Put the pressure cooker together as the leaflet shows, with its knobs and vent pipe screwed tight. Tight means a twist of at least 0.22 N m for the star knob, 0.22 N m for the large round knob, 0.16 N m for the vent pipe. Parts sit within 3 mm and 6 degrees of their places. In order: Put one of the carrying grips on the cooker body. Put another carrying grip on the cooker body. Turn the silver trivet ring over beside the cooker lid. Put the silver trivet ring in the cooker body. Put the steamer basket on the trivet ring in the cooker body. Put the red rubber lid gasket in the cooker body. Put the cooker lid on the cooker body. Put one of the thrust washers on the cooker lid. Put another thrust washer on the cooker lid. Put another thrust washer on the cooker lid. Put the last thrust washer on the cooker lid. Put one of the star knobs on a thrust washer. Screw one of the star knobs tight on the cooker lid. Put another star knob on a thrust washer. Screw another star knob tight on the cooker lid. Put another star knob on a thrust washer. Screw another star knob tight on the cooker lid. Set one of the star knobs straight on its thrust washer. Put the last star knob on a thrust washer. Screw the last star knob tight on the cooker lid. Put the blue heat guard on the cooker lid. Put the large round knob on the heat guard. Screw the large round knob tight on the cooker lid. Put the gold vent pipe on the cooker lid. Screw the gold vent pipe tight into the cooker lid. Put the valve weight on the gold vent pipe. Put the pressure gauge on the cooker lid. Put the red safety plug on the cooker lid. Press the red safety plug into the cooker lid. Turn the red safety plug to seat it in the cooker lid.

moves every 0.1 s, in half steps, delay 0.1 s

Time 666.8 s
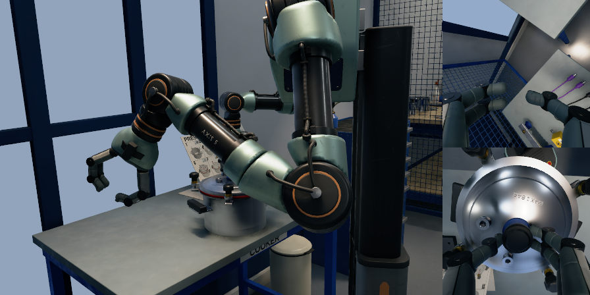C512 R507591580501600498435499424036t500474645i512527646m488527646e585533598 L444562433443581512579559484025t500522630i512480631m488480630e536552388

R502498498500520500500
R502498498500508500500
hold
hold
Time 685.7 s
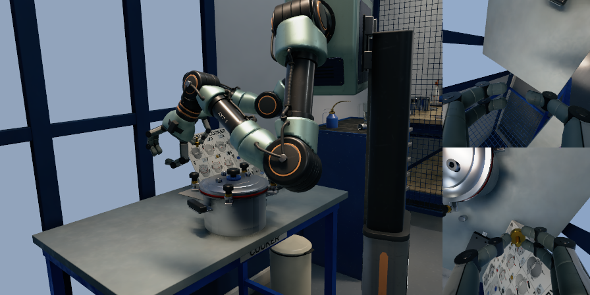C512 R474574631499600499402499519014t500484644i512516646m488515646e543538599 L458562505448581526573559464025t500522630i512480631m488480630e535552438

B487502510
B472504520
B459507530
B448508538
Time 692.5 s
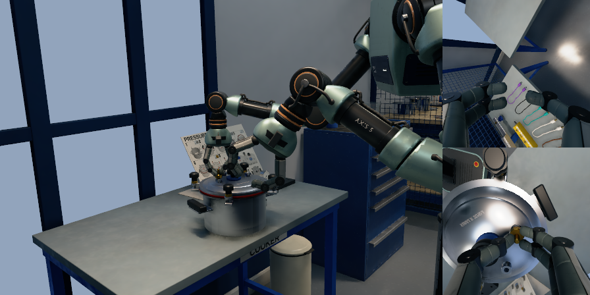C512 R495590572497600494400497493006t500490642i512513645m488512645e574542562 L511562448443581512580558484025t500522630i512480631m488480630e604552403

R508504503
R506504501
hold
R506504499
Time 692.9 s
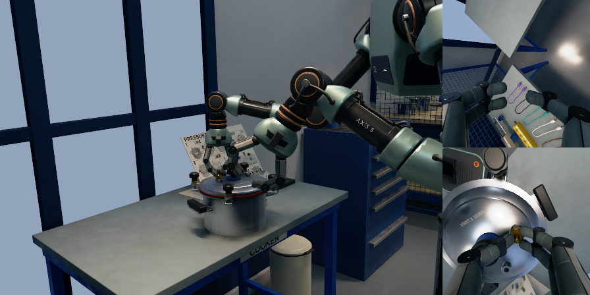C512 R495590572497600494400497493006t500490642i512513646m488512645e574542562 L512562448443581512579559484025t500522630i512480631m488480630e604552402

hold
hold
R506508499
R506510501
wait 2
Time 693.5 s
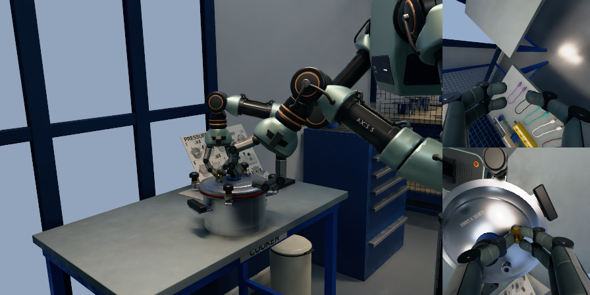C512 R495590572497600494400496493006t500490642i512513646m488512645e574542562 L512562448443581512579559484025t500522630i512480631m488480630e604552402

hold
R506494505
R505480509
R505468514
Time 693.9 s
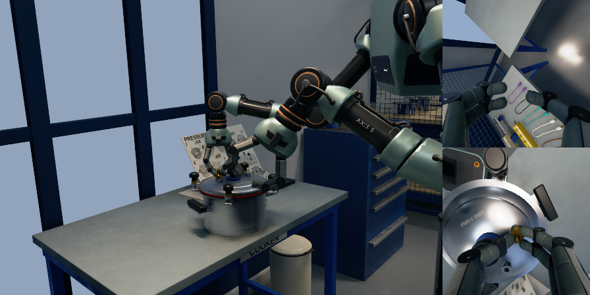C512 R495589572498600494400497493006t500490642i512514646m488512645e574542562 L511562448443581512580558484025t500522630i512480631m488480630e604552403

R504460520
R505468514t500514493i500486494m500490495
Rt500507498i500491497m500494498
Rt500506498
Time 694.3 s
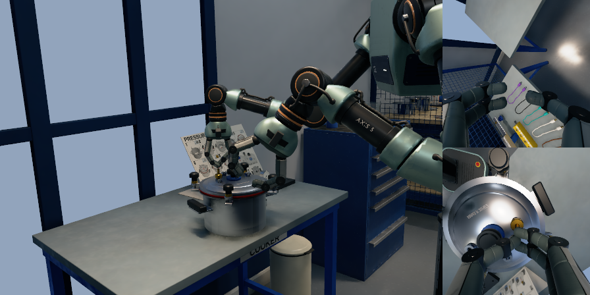C512 R496584575497600494400497493000t500498639i512504642m488503642e573541564 L512562448443581512579559484025t500522630i512480631m488480630e604551402

Rt500490506i500507504m500507504
Rt500494504i500503503m500504503
Rt500491504i500506503m500506503
Rt500486502i500515502m500513501
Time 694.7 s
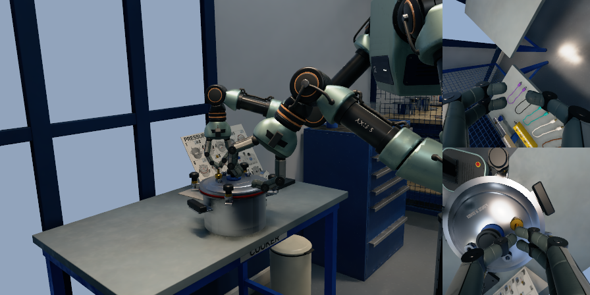C512 R495584575498600494400497493000t500492644i512506645m488508645e573541564 L511562448443581512580558484025t500522630i512480631m488480630e604552403

Rt500485501i500519501m500515501
Rt500489501i500513501
Ri500506500
Ri500501500
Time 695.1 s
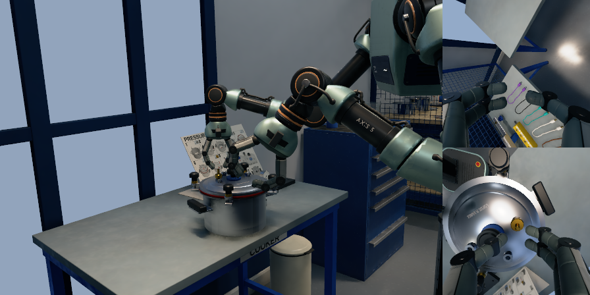C512 R495584575498600494400497493028t500477645i512523647m488522646e573541564 L512562448443581512579559484025t500522630i512480631m488480630e604552402

hold
R502498496504506498500
R503498488508516497500
R501500484508524497500
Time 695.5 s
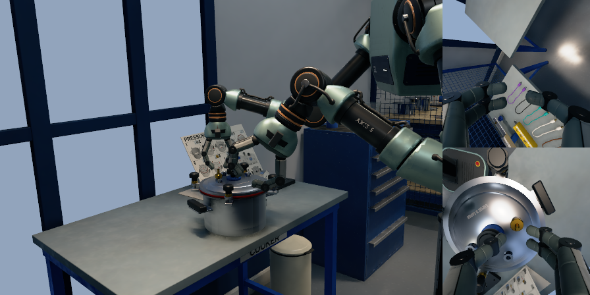C512 R495584574498600496400498496030t500476646i512523646m488523646e573541563 L512562448443581512579559484025t500522630i512480631m488480630e604552402

R501504484504522498500
R503512488502516500500
R505522494500508500500
R504526500
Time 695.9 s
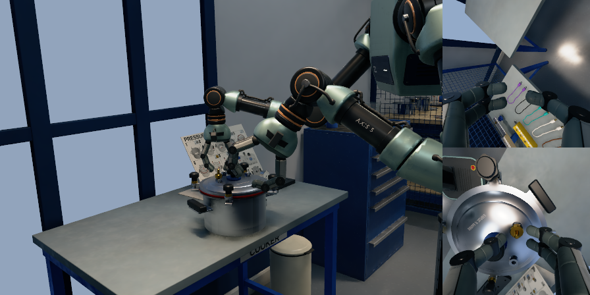C512 R495586571499600499400499510030t500476646i512523646m488523646e572541560 L512562448443581512579559484025t500522630i512480631m488480630e604552402

R504522504
R504516502
R504510500
hold
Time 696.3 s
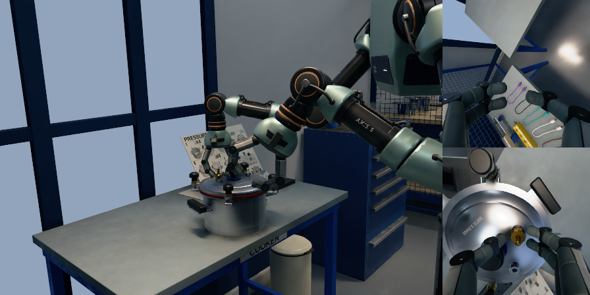C512 R496591572499600499401500510030t500476646i512523646m488523646e573541560 L512562448443581512579559484025t500522630i512480631m488480630e604552402

hold
R502498500
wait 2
Rt500509500i500492500m500492500
R502498500500502500500t500502499i500499500m500499500
R502498500500506500500t500506498i500496499m500496499
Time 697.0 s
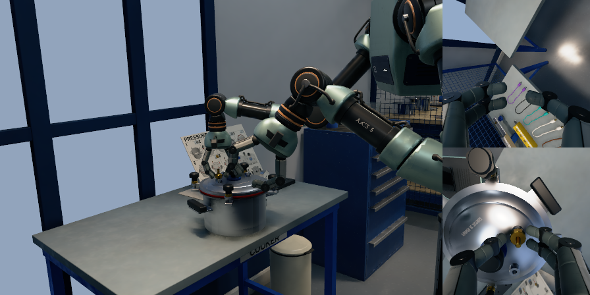C512 R496591571499600499401499510026t500478646i512522646m488522647e573542560 L512562448443581512579559484025t500522630i512480631m488480630e604552402

R502498502500514500500t500505500i500495500m500495500
R502498500500546500500t500503500i500496500m500496500
R500498498500582502500t500497501i500501501m500496501
R500500498500600500500t500503499i500499499m500499499
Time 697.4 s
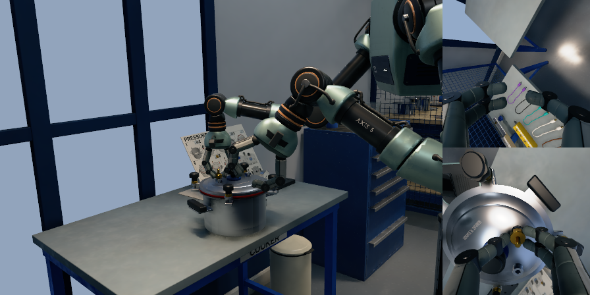C512 R496591571499600499403500525018t500482646i512518647m488517647e573541560 L512562448443581512579559484025t500522630i512480631m488480630e604552402

R500500500500604500500t500507497i500496498m500496498
R500498500500606500500t500512496i500493498m500494497
R502498500500604500500t500510496
R500498500500604500500m500494498
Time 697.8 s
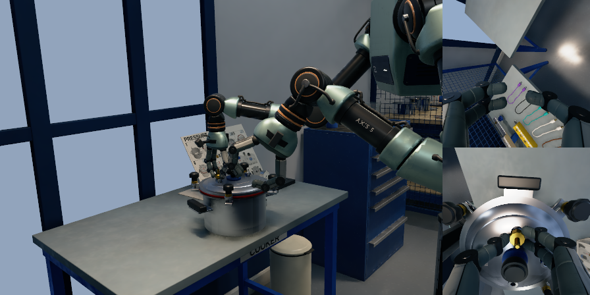C512 R495591570499600500446499584017t500483645i512516646m488517646e573541559 L512562448443581512579559484025t500522630i512480631m488480630e604552402

R500498502500598500500t500508497i500496498m500495498
R500498502500562502500m500494498
R502498502500522502500t500507498i500496499m500495499
Rm500495498
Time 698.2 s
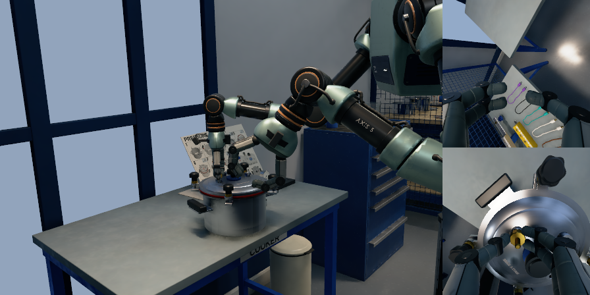C512 R495592569499600500506500600016t500483645i512516646m488517646e573541560 L512562448443581512579559484025t500522630i512480631m488480630e604552402

hold
Rt500505498i500498499m500497499
R502498502500498500500t500502500i500499500m500499500
R502498502500488500500t500499500i500501500m500501500
R502498500500452500500t500498500i500502500m500502500
R504498500500414500500t500497500i500504500m500504500
